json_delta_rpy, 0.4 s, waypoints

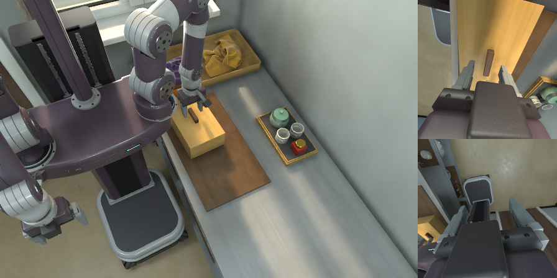R 304 -171 312, 0 0 -100, 0 -100 0, 94. L -8 342 138, 0 0 -100, -1 100 0, 57. Base. Camera 663 34 1107, -46 27 -85, 46 88 3

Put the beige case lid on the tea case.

{"right": {"position": {"x": 0.5, "y": -0.1, "z": -0.4}, "rotation": {"roll": 0.0, "pitch": 0.1, "yaw": 0.0}}, "left": {"position": {"x": 0.1, "y": 0.1, "z": -2.2}, "rotation": {"roll": 0.0, "pitch": 0.2, "yaw": 0.2}}}
